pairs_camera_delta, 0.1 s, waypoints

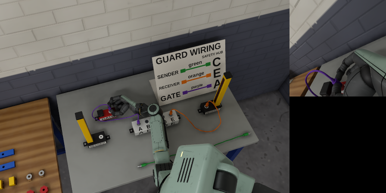R -195 74 1506, -90 43 9, -30 -76 58, 1, tips 25 41 128, 27 68 132, 8 55 75, -14 52 67. Base. Camera 1376, -1 -53 -85

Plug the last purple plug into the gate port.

position x=+0 y=+2 z=+2 rotation rx=+0.3 ry=+1.2 rz=-0.7 grip=-1 thumb thumb_x=+0 thumb_y=+16 thumb_z=-7 index index_x=+1 index_y=-16 index_z=-10 middle middle_x=+0 middle_y=+0 middle_z=+1 ring ring_x=+0 ring_y=-1 ring_z=+1 | base forward=+0 left=+0 turn_left=+0.0
